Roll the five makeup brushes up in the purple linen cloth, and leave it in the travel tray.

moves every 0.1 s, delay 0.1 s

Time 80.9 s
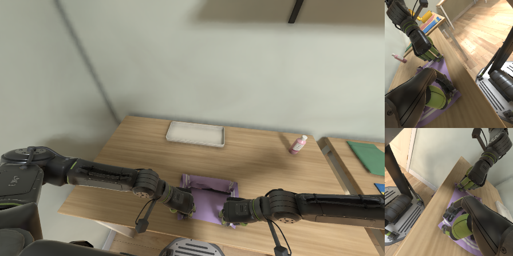C546 R534657279500600500401500516012t515530624i524558625m506557625r490541566l478539560e623573262 L491657286500600500401500512000t516455620i523443624m506445623r490459557l478459552e395586293

R497501500t500506500i500495500m500495500 L503500498t501491497i499508498m500504499r499498499
R497501499t500506500i499495500m500495500 L503500499
R498501499t500506500i499495500m500495500 L502500499t501490496m500504498
Rt500507500i500495499m500495500 Lt501489496i499509497m500505498
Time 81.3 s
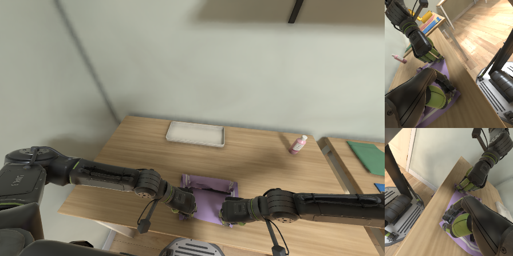C546 R533656279500600500401500516000t514535625i524551626m506550626r490541566l478539560e622574262 L492656286500600500401500513000t517456621i523444625m505446623r490457556l478458551e396587294

R499497500t501507500i500495499 L501497499
R498492501t500509499 L502491500
R498486505t501511496i499497499m499495497l501500499 L503484505t500488495
R498480509t502519493i497493497m499490495r500500497l501500497 L504480509i498510496m500504498
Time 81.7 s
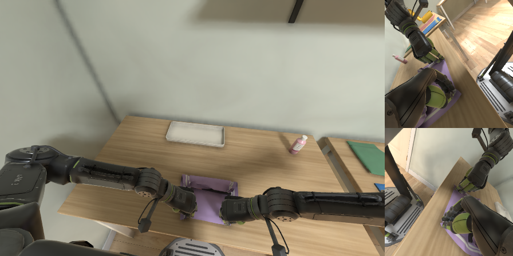C546 R533654280500600500401500516000t515537626i524549625m507549627r490541566l478539560e622574263 L493654286500600500401500512000t517455621i524443625m505448622r490457556l478458551e397587294

R499484508t503526489i496489495m498487492 L503485507
Rr500500497l501500497e499492505 L502493503
Rr500500497l501500498
Rl500500498
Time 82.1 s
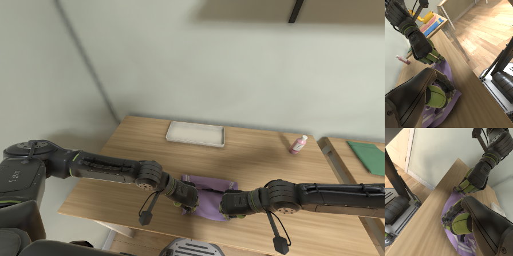C546 R532649282500600500401500516000t515538625i525548625m508549626r490540563l479539556e622569264 L494649289500600500401500512000t517455621i524443625m506448622r490457556l478458551e397584296

Rt502526489r500500497l500500498
Rl500500498
Rr500501497l500501498
R500500500l500501498 L499500500
Rr500501498l500501498
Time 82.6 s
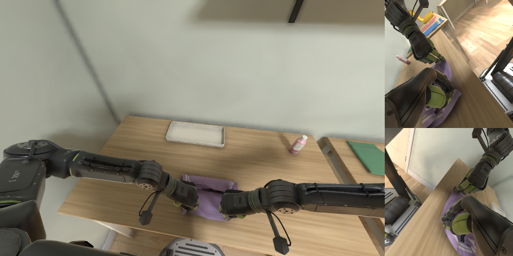C546 R532649282500600500401500516000t515538625i525547625m508549626r490541558l479540553e622569265 L494649289500600500401500512000t517455621i524443625m506448622r490457556l478458551e397584296

Rr500501498 L500500499
Rl500501499
Rr500501499
Rr500501499
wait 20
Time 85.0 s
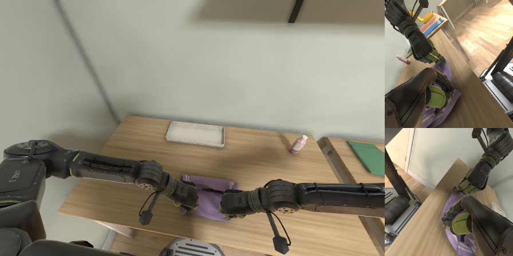C546 R532649283500600500401500516000t515538625i525547625m508549626r490543556l478542551e622569265 L494649289500600500401500512000t517455621i524443625m506448622r490457556l478458551e397584296

hold
hold
hold
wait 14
R501490505496500500500 L500489505497500501500
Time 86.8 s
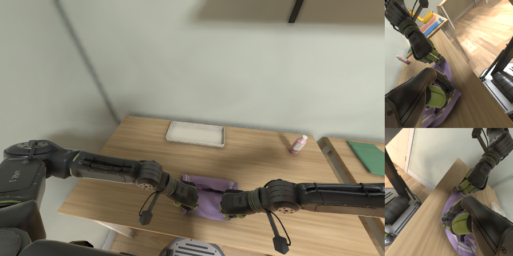C546 R532649283500600500401500516000t515538625i525547625m508549626r490543556l478542551e622569265 L494649289500600500401500512000t517455621i524443625m506448622r490457556l478458551e397584296

R502480511493500501500 L501479512493500501500
R503477520491500501500 L503477520491500502500
R504478527489500501500 L504479526489500502500
R505483532488500501500 L506483532488500501500
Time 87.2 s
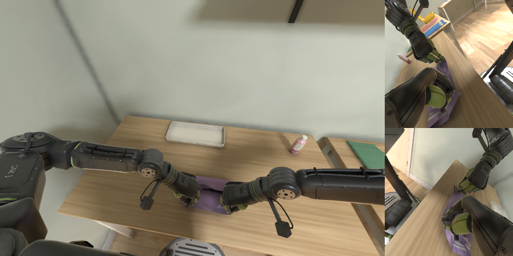C546 R533643288499600491401500516000t515538625i525547625m508549626r490543556l478542551e621561269 L494643294498600491401499512000t517455621i524443625m506448622r490457556l478458551e399578300

R504488534488500502500 L506488534489500502500
R504494535488500502500 L506494535489500502500e520499513
R505500535489500502500 L506500535488500501500e523503513
R505507534489500502500 L506507534488500501500
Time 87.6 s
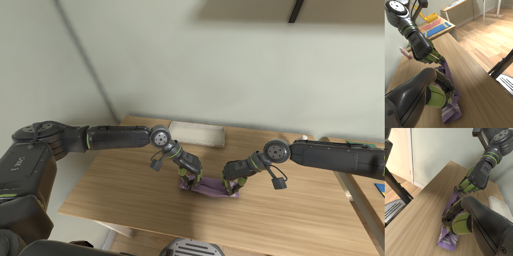C546 R536638302497596473401501516000t515538625i525547625m508549626r490543556l478542551e617561274 L497638309496597474401499512000t517455621i524443625m506448622r490457556l478458551e405576305

R504513532489500502500 L506514532489500502500
R504519529489500502500 L505520528490500502500
R504524525489500501500 L504524524490500502500
R503525519491500501500 L502525518491500502500
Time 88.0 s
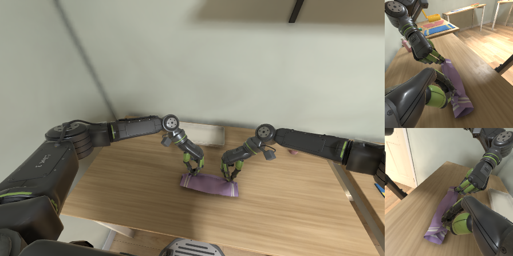C546 R537643316494590457401501516000t515538625i525547625m508549626r490543556l478542551e607570283 L499643322494590457401499513000t517455621i524443625m506449622r490457556l478458551e418582310

R502522513492500501500e472519514 L502522513492499501500
R501518508494500501500 L501518508494499501500
R500514505496500500500 L500514505496500501500
R500508502 L500508502
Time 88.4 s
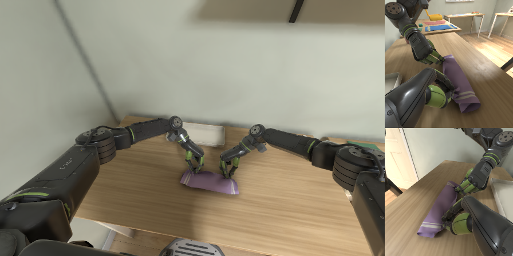C546 R538654323492583445401501515000t515538625i525547625m508549626r490543556l478542551e593581289 L500654329492583445401499512000t517455621i524443625m506449622r490457556l478458551e433589310

hold
R500499499500501500500t502523491i496492497m497489494
Rt501516495i497495498m497492496
Rt501514495i497496498m498493496 L500499499500500500500
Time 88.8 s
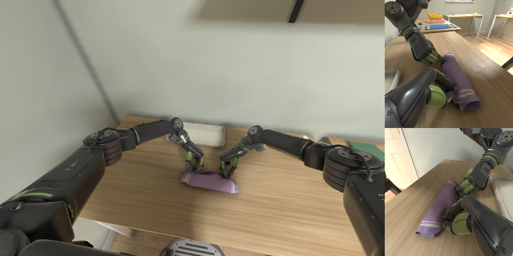C546 R538655323492582444401501516000t515538625i525548625m507549626r490543556l478542551e593581289 L500655329492583445401499513000t517455621i524443625m506449622r490457556l478458551e433590311

Rt501515495i497495498m499492496
Rt502518494i497493497m499491495
R500500499
Rt502519493
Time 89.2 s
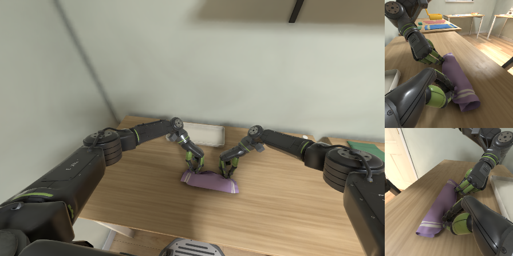C546 R538655323491582444401501516000t514538625i524548625m506549626r490543556l478542551e593581289 L500655330492583444401499513000t517455621i524443625m506449622r490457556l478458551e434590311

Rt502521492i497491496m499489494
Rt503522491
Rt502520493i497493497m500491495 L500498500t500490496i498509497m500502499
R501500499t501507497i499503500m501502498r500498502l500500502 Lt499501500i499501499m500494501r500501504l500500502
R500499499t501492499i500515501m500514499r500498507l501497505 Lt498515503i500491501m501485503r500502508l501503505
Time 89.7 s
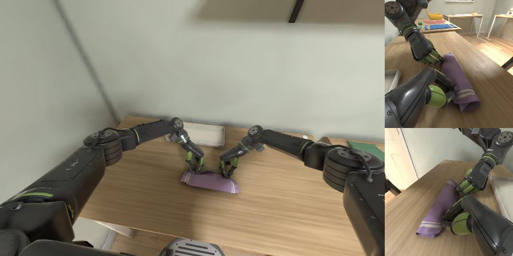C546 R538655323491582444401501516000t515539625i524548625m506549626r490543556l478542551e593581289 L500655330492583444401499513000t517455621i524443625m506449622r490457556l478458551e434590311

R500497499t500485500i500515500m499519500r500499506l501498507 L499497499t498521503i500487500m501483503r500501505l501502507
Rt500483500i500519500m499518500r500500504 Lt499519503
R500497498t500491500i500510500m499509500r500500502l500500503 Lt500509501m500494501r500500502l500500503
R501494498501501499500t500497500r500500502l500500502 L499494498500499500500m500498500l500500502
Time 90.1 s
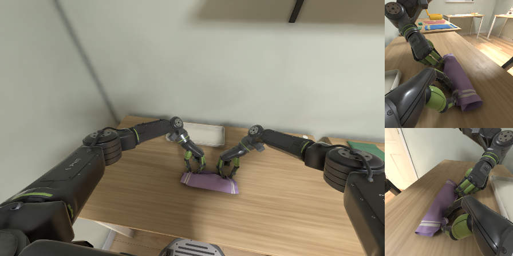C546 R539655323492582444401501516025t515527625i524565625m507567625r490541562l479539558e593581289 L500655330492583444401499513027t515473624i523432625m507432625r490459562l479461558e433590311

R503486498502504498500r500500502 L497486499502496501500r500500502
R503482497503508497500r500500502 L495483499504491503500r500500502e476486501
R503485496504513495500 L495485498505487503500e471485498
R503488496505516494500 L495488497506485503500r500501501
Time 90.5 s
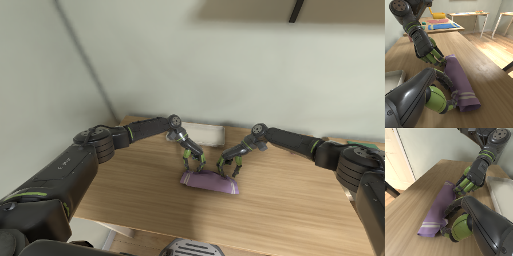C546 R540650323490584447403503523032t515524625i524570625m506570625r490541565l478539559e599577287 L499650329494584446400496506031t515476625i523430625m506430625r490459565l478461560e427586310

R503490496505517494500 L495490497507484504500
R503491496505517494500e519479488 L496490497507483505500
R503490495506517494500 L496491497507483505500
R503490494506517494500 L495491496507484504500
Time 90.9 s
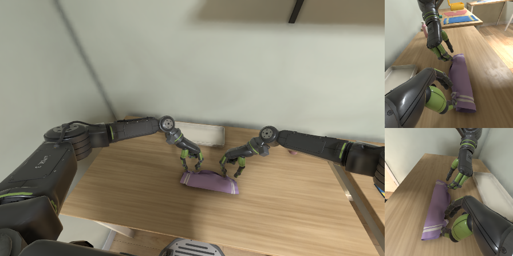C546 R541647322486589456412509547032t515524625i524570625m506570625r490541565l479539560e609568281 L497646329501589455402491481031t515476625i523430625m506430625r490460566l478461560e414580308

R503492493505517494500 L495491495507484504500
R503493493505517494500 L495492495507484504500
R502493493505516494500e502470498 L495493494506484504500
R502494492505515494500e497468502 L495495493506485504500
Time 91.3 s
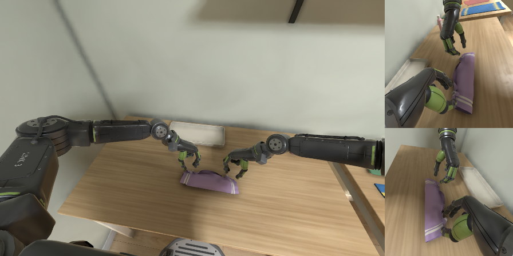C546 R542643320484593468428512569032t515524625i524570625m506570625r490541565l479539560e615556277 L496643328505594466411489456031t515476625i523430625m506430625r490460566l478461560e405572306

R502496492504514495500e497478501 L496496493506487503500
R501498492503513496500e505499494 L496497494505488503500e495497498
R500498491504513495500e514520485 L496498493505488504500
R502498491505515494500e516529483 L496498492506486504500
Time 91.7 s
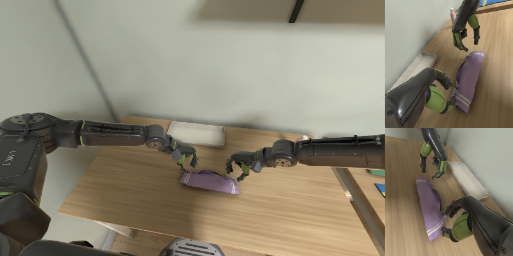C546 R543642317485596477445512583032t515524625i524570625m506570625r490541565l479539560e616548275 L494641326507597475422489438031t515476625i523430625m506430625r490460566l478461560e402568305

R504500492506517494500e511526486 L496500491506484504500e498505498
R502500492506517494500 L495501491507483504500e500515496
R501501491506517494500 L495502491507483504500e503518497
R501503492506518494500 L495504492507483504500e506518499
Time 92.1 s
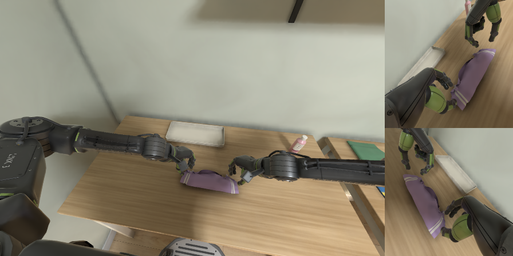C546 R544642314490599487467509594032t515524625i524570625m506570625r490541565l479539560e620559269 L492642323505599486439492421031t515476625i523430625m506430625r490460566l478461560e400572303

R500505493506518494500 L497505493507484504500e512518502
R499506494506517494500 L499506495507484504500
R500505496504514495500 L500506496506486504500
R500502498502507497500
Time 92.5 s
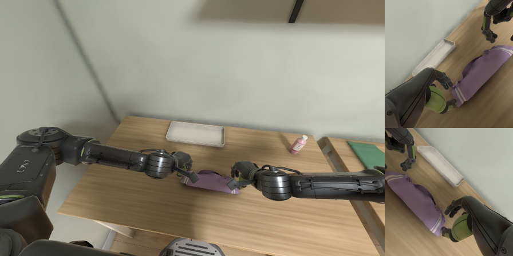C546 R545645311498600499497501600032t515524625i524570625m506570625r490541565l479539560e617569273 L491644321501600498464499407031t515476625i523430625m506430625r490460566l478461560e406582304

L500500499501498501500
hold
hold
hold
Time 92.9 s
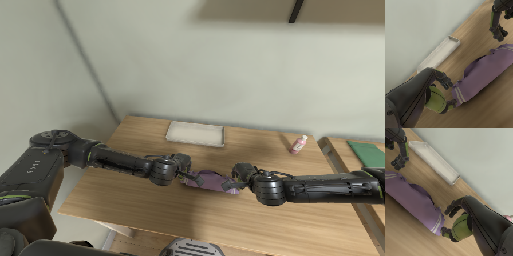C546 R545645311499600500501500600032t515524625i524570625m506570625r490541565l479539560e616570273 L490645320500600500468500405031t515476625i523430625m506430625r490460566l478461560e407582304

R500509499 L499509499
R499518499 L500518499
R499519499500501500500 L500519499
R499515499 L500515500
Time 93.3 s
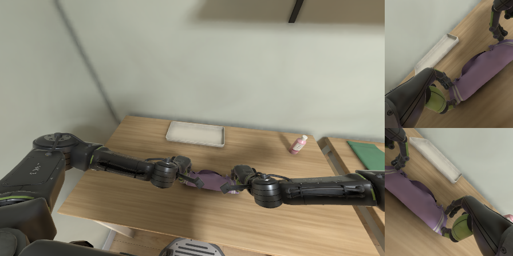C546 R545651311500600500501500600032t515524625i524570625m506570625r490541565l479539560e615574274 L490651321500600500468500405031t515476625i523430625m506430625r490460566l478461560e408586303

R500513499 L500513499500501500500
R500511499 L499511499
R500508499e497503502 L499509499e502501500
R500507499e497501503 L500506499
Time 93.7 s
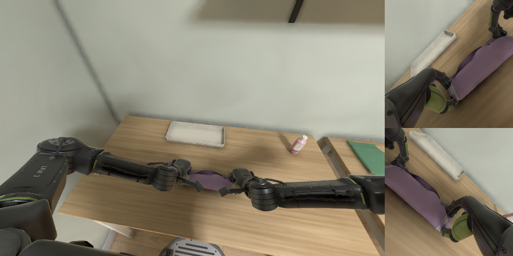C546 R545656311500600500501500600032t515524625i524570625m506570625r490541565l479539560e614576273 L490656321500600500467500406031t515476625i523430625m506430625r490460566l478461560e408588302

Re497501502 L499506499i500500501
hold
Ri499500500
Rt500501500 Li501499500
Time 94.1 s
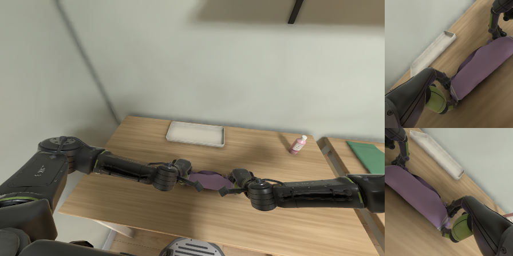C546 R545657312500600500501500600032t515523624i524569625m506570625r490541565l479539560e614576275 L491656321500600500467500406031t514477625i523431625m506430625r490460566l478461560e409587304

hold
Rt500502500i500499500m500499500 Lt501497499i501500500m500501500
Rt500506500i500496500m500495500 L499504499t501494500i500504500m500505500
R500502500 L500502499
Ri500495500m501495500 L500501498i500504500m500505500
R499502500t501507499i500495500m501495500 Lt500495500i500504500m500505500
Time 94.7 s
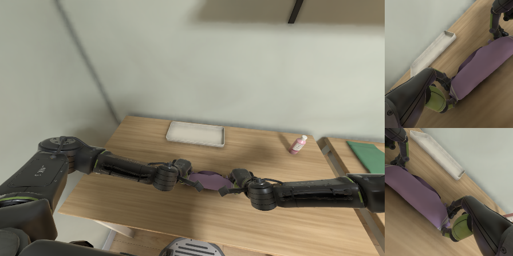C546 R545657312499600499501501600026t514524625i523565625m506565625r490541565l479539560e614576275 L491656321500600500467500406023t515473625i524435625m506435625r490460566l478461560e409587303

Rt501508499i500495500m500495500 L500501499t500495500i500504500m500505500
Ri500495500m500495500 Lt500494500i500504500m500505500
Rt501505500i500495500m500495500 Lt501494499i500505500m500505500
Rt500504500i500495500m500495500 L500501499t501493499i500505500m500505500
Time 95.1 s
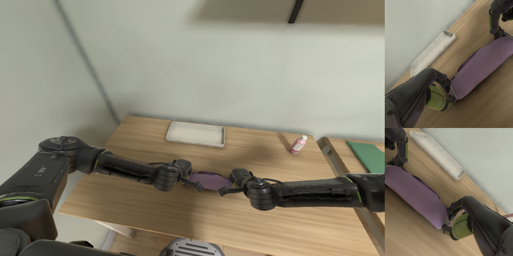C546 R545657312499600500501500600015t515530624i523560625m506560625r490541565l479539560e613576275 L491656321500600500467500406015t514470625i524439625m507440625r490460566l478461560e409587303

Rt500504500i500495500m500495500 Lt501494500i500505500m500505500
R499502498t500505500i500495500m500495500 Lt500496500i500505500m500505500
Rt500506500i500494500m500495500 L500501498t500496500i500505500m500505500
Rt501507500i500494500m500495500 Lt500495500i500505500m500505500
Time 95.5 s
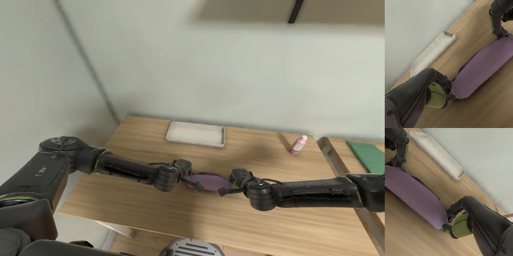C546 R544657311499600500501500600006t514533625i524554626m507553626r490541565l479539560e613577275 L491656321500600500467500406002t515463625i524445626m507447626r490460566l478461560e409588303

Rt501508500i500494499m500494500 Lt500495500i500505500m500506500
Rt501509499i500495498 Lt500494500i500506499
R500500500t501511499 L500499499t500493499
R499495500t501512498 L500494498t500495498i499503499
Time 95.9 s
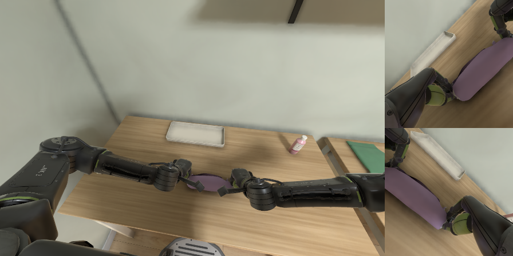C546 R544656311500600499501501600000t514536626i524548625m507549626r490541565l479539560e613576275 L491656321500600500467500406000t515461626i525450626m507451627r490460566l478461560e409588304

R498489500t501511497i499499500m499496498 L501488498t501486495i497506498m499508496r500500499l501500499
R498485499t502518493i497494498m498491495r500500498l500500498 L502484499t502478491i496510496m498511493r500500497l501500497
R497483499t503526489i496490496m498487493r500500497l501500497 L502483498t502474489i496512495m498512492
R497482499t503527488i496489495m499487492 L502483499m498510494r500500497l501500497
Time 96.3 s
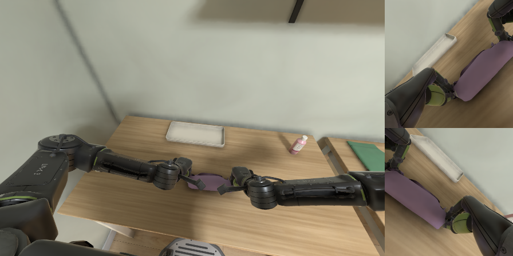C546 R543651311500600500501500600000t514539626i523549625m506548626r490541564l479539558e614574275 L492650320500600500467500406000t514459625i524450626m506455624r490460563l479461557e409586304

R498487499t503526489m499488493r500500497l501501497 L502487499r500500497
R498494500r500500497 L502493499l500500498
Rl500500498 Lr500500497l500500498
Rr500500497l500500498 Ll500500498
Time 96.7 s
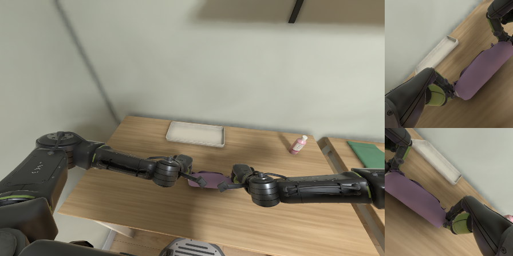C546 R543648311500600500501500600000t515539625i522550625m507548626r490541561l479540555e614573275 L492647320499600500467500405000t515458625i525450626m506455624r490460561l479461555e409584305

Rl500500498 Lr500499497l500499498
Rr500501497l500501498 Ll500499498
Rl500501498
Lr500499499l500499499
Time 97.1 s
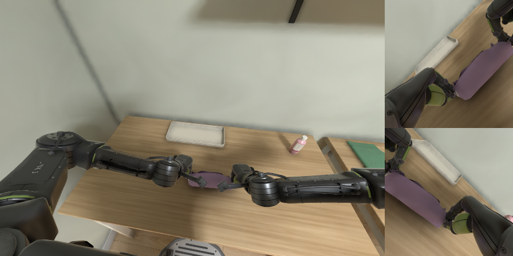C546 R543648311500600500501500600000t515539625i522550625m507548626r491541557l479541552e614573275 L492647320499600500467500405000t515458625i525450626m506455624r490460558l478460552e409584305

Rr499501499l500501499 Ll500499499
Lr500499499
Rr499502499 Lr500499499l500499499
Lr500499499
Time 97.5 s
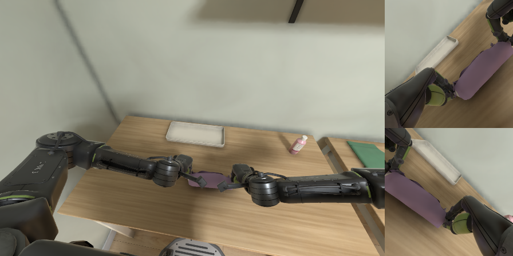C546 R543648311500600500501500600000t515539625i522550625m507548626r490542556l478542551e614573275 L492647320499600500467500405000t515458625i525450626m506455624r490458556l478458551e409584305

Lr499498499
hold
hold
hold
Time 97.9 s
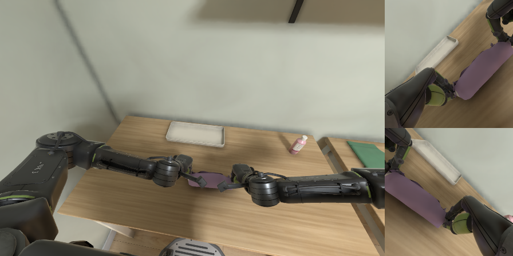C546 R543648311500600500501500600000t515539625i522550625m507548626r490543556l478542551e614573275 L492647320499600500467500405000t515458625i525450626m506455624r489457556l478458551e409584305

hold
hold
hold
hold
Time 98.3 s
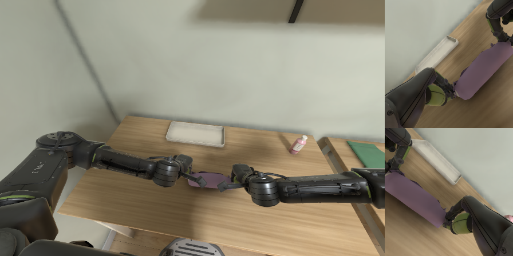C546 R543648311500600500501500600000t515539625i522550625m507548626r490543556l478542551e614573275 L492647320499600500467500405000t515458625i525450626m506455624r489457556l478458551e409584305

hold
hold
hold
hold
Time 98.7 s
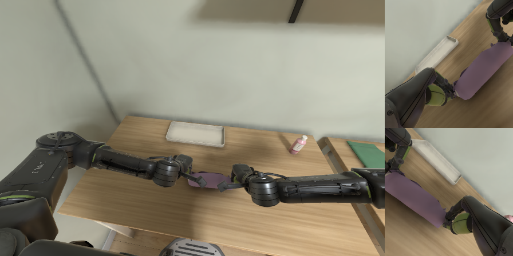C546 R543648311500600500501500600000t515539625i522550625m507548626r490543556l478542551e614573275 L492647320499600500467500405000t515458625i525450626m506455624r489457556l478458551e409584305

hold
hold
hold
hold
hold
